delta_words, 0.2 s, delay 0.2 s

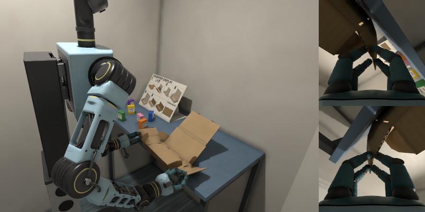R 135 596 646, 81 1 59, -42 -70 58, 0, tips 19 -6 130, 19 8 131, -19 4 130, -19 -10 132. L -80 598 941, 80 1 59, -42 71 57, 3, tips 19 7 131, 19 -12 132, -19 -7 131, -19 14 133. Base. Camera 1457, 2 39 92, 100 -6 0

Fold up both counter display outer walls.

R left 29 up 28 away 40 tipnear 31 tipright 23t500528479i500458462m500461463r500545459 L right 29 up 27 near 41 tipaway 31 tipleft 23 close 3t500467476i500546460m500540463r500450459 B500500500
